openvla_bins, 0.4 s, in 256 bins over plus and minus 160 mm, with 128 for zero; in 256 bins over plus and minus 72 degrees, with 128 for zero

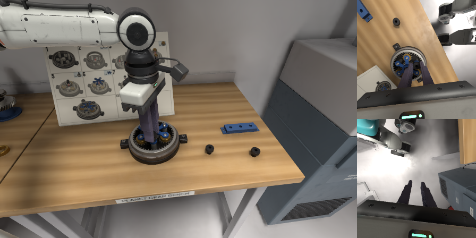R 376 224 206, 0 76 65, 28 -62 73, 30. L -73 38 470, 0 76 65, -29 62 -73, 25. Base. Head 22 40. Camera 1272, 0 -76 -65

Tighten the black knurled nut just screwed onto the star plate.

128 128 128 128 128 128 60 128 128 128 128 192 182 0 128 128 128 128 128
